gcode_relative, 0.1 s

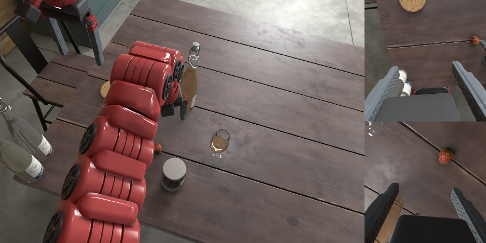R 673 -210 136, 15 -3 -99, -48 87 -10, 80. L 666 2 309, 0 0 -100, 0 -100 0, 80. Camera 311 -308 713, 54 8 -84, 28 -96 9

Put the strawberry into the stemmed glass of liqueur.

T1 G91 G1 X-17.6 Y1.4 Z-12.8 A0.9 B0.1 C-7.7 S80.0
T2 G91 G1 X0.0 Y0.3 Z0.0
